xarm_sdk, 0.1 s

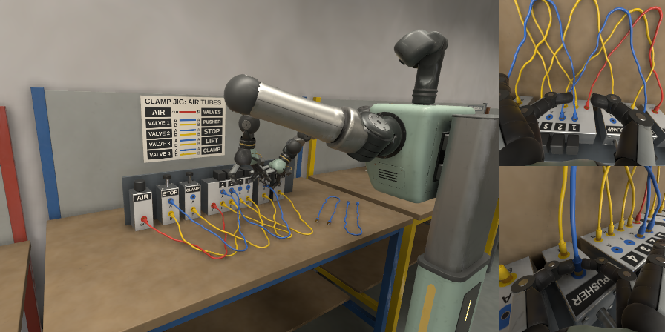R 642 127 99, 16 55 -82, -1 83 56, 7, tips 0 -19 128, 23 102 130, 0 6 132, -23 104 128. L 475 360 191, 9 0 -100, 0 100 0, 24, tips 0 22 129, 23 -103 129, 0 -20 131, -23 -102 130. Base. Camera -400 934 527, 80 -55 -25, -55 -83 4
right.set_servo_cartesian([642.1, 127.0, 99.3, 145.6, 8.1, 175.5])
right.set_gripper_position(45)
right.move_thumb(0.0, -18.8, 128.3)
right.move_index(23.0, 102.3, 129.5)
right.move_middle(0.0, 5.6, 132.0)
right.move_ring(-23.0, 103.6, 128.3)
left.set_servo_cartesian([475.0, 360.1, 190.8, 180.0, 4.9, -179.9])
left.set_gripper_position(160)
left.move_thumb(0.0, 21.6, 128.9)
left.move_index(23.0, -102.5, 128.8)
left.move_middle(0.0, -19.8, 131.0)
left.move_ring(-23.0, -102.1, 129.5)
base.move(0.0, 0.0, 0.0)

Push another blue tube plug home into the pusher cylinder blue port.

right.set_servo_cartesian([649.0, 126.1, 99.1, 145.5, 7.9, 174.6])
right.set_gripper_position(44)
right.move_thumb(0.0, -19.3, 128.1)
right.move_index(23.0, 102.5, 129.3)
right.move_middle(0.0, 5.6, 131.0)
right.move_ring(-23.0, 104.5, 127.3)
left.set_servo_cartesian([476.3, 360.4, 190.1, 180.1, 4.9, -179.9])
left.set_gripper_position(162)
left.move_thumb(0.0, 22.3, 128.7)
left.move_index(23.0, -102.6, 128.7)
left.move_middle(0.0, -19.7, 131.0)
base.move(0.1, 0.0, 0.0)
